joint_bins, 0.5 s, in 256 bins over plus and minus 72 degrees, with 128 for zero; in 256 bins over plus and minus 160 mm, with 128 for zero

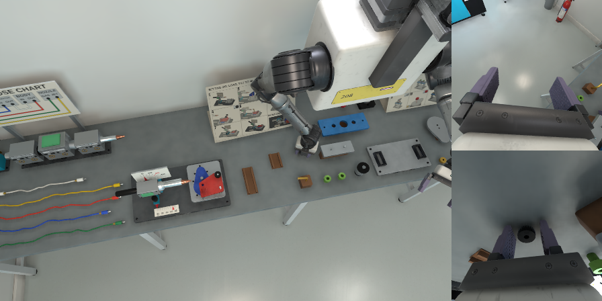R joints -36 0 -37 77 -27 -51 80, -15 -26 16, 0 0 -100, 51 86 0, 46. L joints -22 34 1 118 67 -46 132, 372 277 320, 59 -58 -56, -73 -69 -5, 94. Torso joints 716. Base. Camera 538 -514 1411, -42 8 -91, 21 98 -1

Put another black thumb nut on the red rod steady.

128 128 128 128 128 128 128 9 128 128 128 128 128 128 128 255 128 128 128 128
